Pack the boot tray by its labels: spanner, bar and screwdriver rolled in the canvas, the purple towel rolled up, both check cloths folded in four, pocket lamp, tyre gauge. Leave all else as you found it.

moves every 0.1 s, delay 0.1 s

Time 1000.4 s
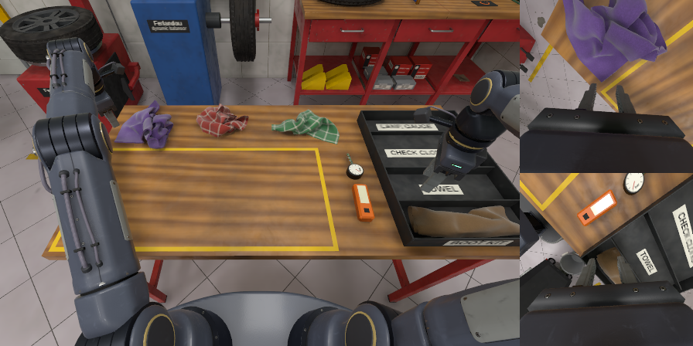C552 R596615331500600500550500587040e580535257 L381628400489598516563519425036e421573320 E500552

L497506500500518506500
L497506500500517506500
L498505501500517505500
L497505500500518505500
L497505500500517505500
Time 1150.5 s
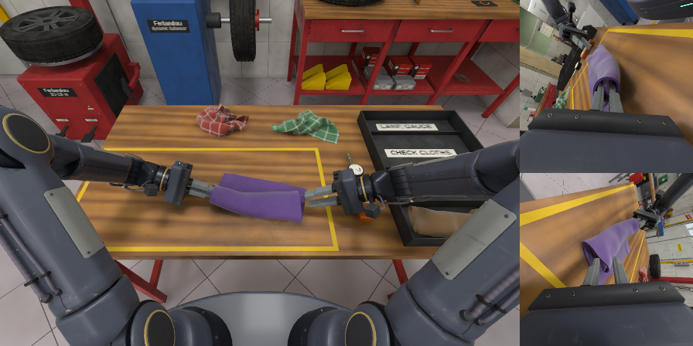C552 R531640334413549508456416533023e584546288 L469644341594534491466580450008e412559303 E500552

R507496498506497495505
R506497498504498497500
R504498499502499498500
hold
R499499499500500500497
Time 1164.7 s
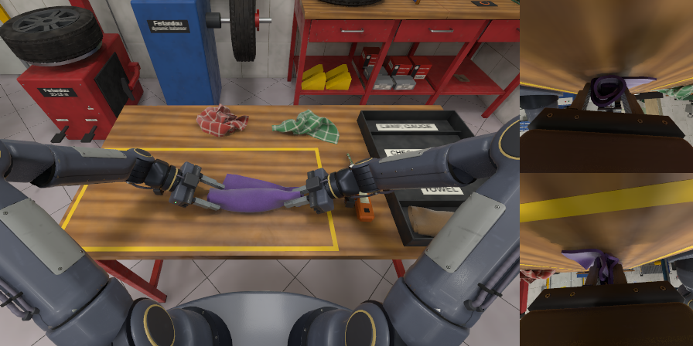C552 R518651340419559505495502400019e587553297 L471649342581558498513486598051e404557294 E500552

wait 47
L500499499500500500490
hold
L501500500
L501500500500500500495
hold
hold
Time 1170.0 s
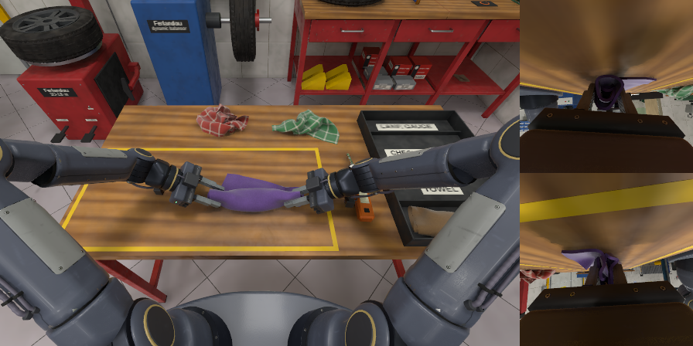C552 R518651340419559505495502400019e587553297 L471650342581558498513486598040e404557295 E500552

L500500499500500500490
hold
L500500500
hold
hold
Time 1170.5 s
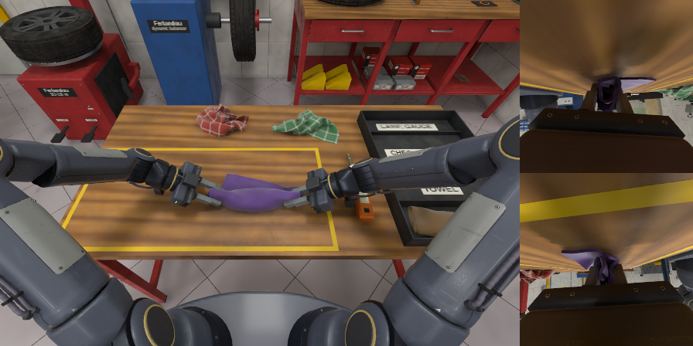C552 R518651340419559505495502400019e587553297 L471650342581558498513486598031e404557295 E500552

L500500499500500500490
hold
L500500500
hold
L500500499500500501496
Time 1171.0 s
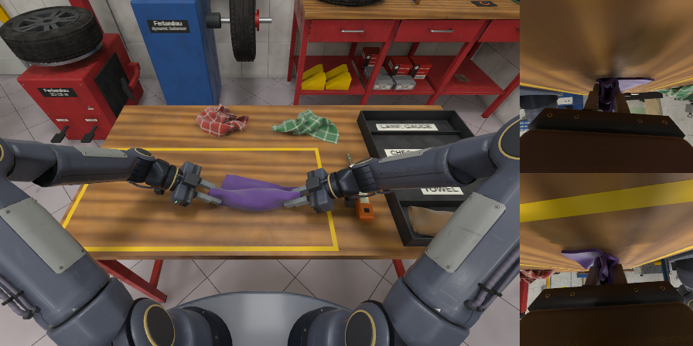C552 R518651340419559505495502400019e587553297 L471650342581558498513486598023e404557295 E500552

L500500499500500501490
L500500500500500500490
L500500500500500500491
L500500500500500500491
L500500500500500500491
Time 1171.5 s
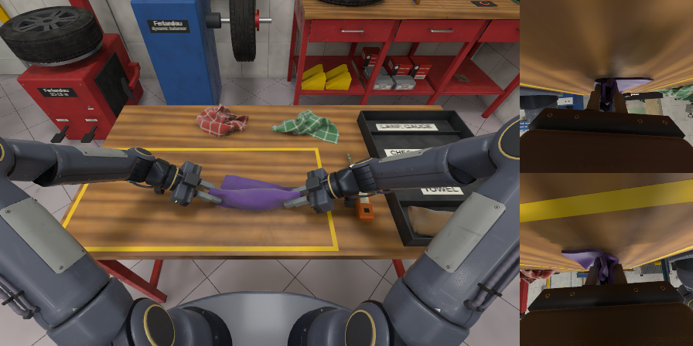C552 R518651340419559505495502400019e587553297 L471650342581558498513486598017e404557295 E500552

hold
hold
R500497499498502501500 L500498500497497500500
R500494500495504502500 L499496500493495499500
R500492500492506504500 L499493500489494498500
R500490500490507505500 L500492500487492497500
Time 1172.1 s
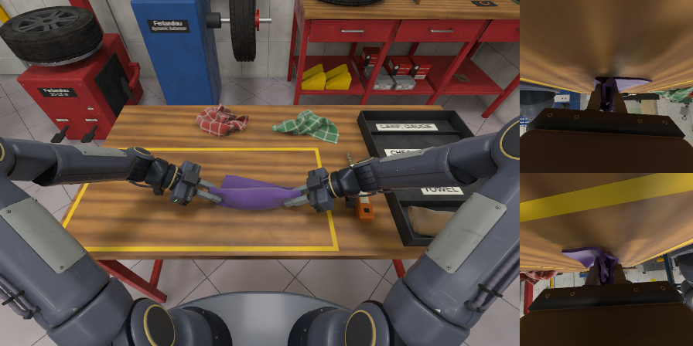C552 R518649340418557505491496400018e587552296 L471649343582557497509492599017e404557295 E500552

R500489500489508505500 L500492499486491496500
R500490500488508505500 L500492499485492496500
R500493500488508505500 L499493500485492496500
R501494500487508505500 L500495500485492497500
R501495499486508505500 L499495500485492498500
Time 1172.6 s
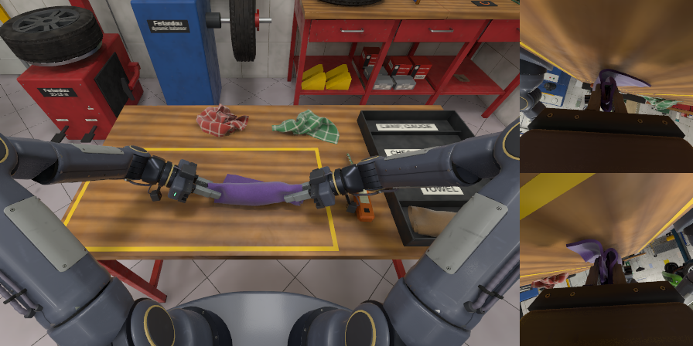C552 R517645341414551505479473406018e587552295 L471645343586550496494519598017e405557295 E500552

R501496500486508504500 L499495499484492498500
R501496500486508504500 L499496500484492498500
R502496500486507504500 L499496500484493498500
R502496500486507504500 L498497500484493498500
R502496500486508504500 L498497500485492498500
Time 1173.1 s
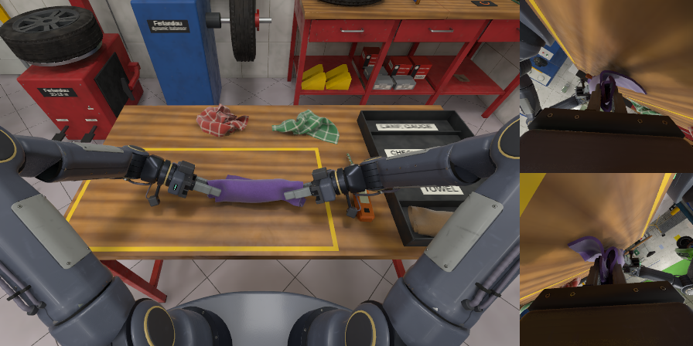C552 R517643341411545504470448420017e586552296 L471643343589545493482548586016e406557297 E500552

R503497500485508504500 L498497501484492498500
R503497500485508504500 L498497501484493499500
R503497501486508504500 L497498501485493499500
R503498500485508504500 L496498500484492499500e497503501
R503499500485508504500 L496499500484492499500
